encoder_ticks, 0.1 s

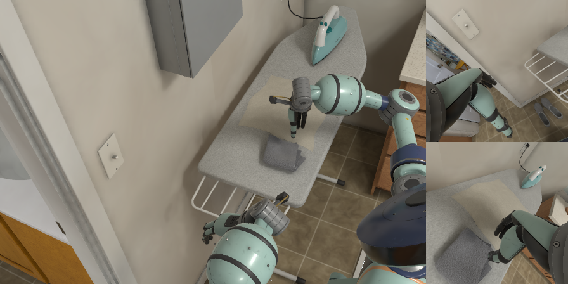R joints 72 76 -52 113 70 -115 102, 451 -452 967, -5 25 -97, 26 -93 -25, 40, tips 15 19 124, 21 74 125, 4 75 126, -12 75 122. L joints 122 32 -90 126 -95 90 -85, 427 53 1061, 0 0 -100, -100 0 0, 96, tips 15 12 123, 21 -106 124, 4 -106 125, -13 -107 122. Torso joints 302. Camera 118 577 2097, 36 -57 -74, -89 -45 -8
2863,2910,1455,3333,2841,737,3205,40,15,19,124,21,74,125,4,75,126,-12,75,122,3441,2409,1022,3486,963,3076,1076,96,15,12,123,21,-106,124,4,-106,125,-13,-107,122,302

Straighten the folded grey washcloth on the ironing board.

2922,2894,1373,3297,2865,744,3264,40,15,20,125,21,74,125,4,75,125,-12,75,122,3442,2409,1022,3487,963,3076,1077,96,15,12,123,21,-106,124,4,-106,125,-13,-107,122,303
